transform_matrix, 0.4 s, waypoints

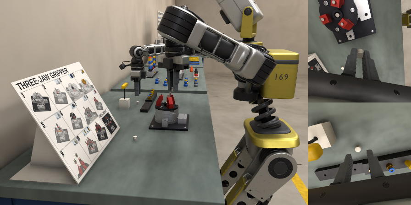R 520 -287 921, 0 0 -100, -1 -100 0, 30. L 314 67 1029, 0 0 -100, -86 51 0, 13. Base. Camera 242 1135 1257, 13 -96 -26, -99 -13 0
right matrix: 1.000 -0.012 0.001 0.520 -0.012 -1.000 -0.005 -0.287 0.001 0.005 -1.000 0.921; gripper: 0.030
left matrix: -0.512 -0.859 0.001 0.314 -0.859 0.512 0.002 0.067 -0.002 0.000 -1.000 1.029; gripper: 0.013
base: 0.000 0.000 0.000

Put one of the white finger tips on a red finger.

right matrix: 1.000 -0.012 0.001 0.520 -0.012 -1.000 -0.004 -0.287 0.001 0.004 -1.000 0.921
left matrix: -0.512 -0.859 0.003 0.329 -0.859 0.512 -0.003 -0.014 0.001 -0.004 -1.000 1.028; gripper: 0.000
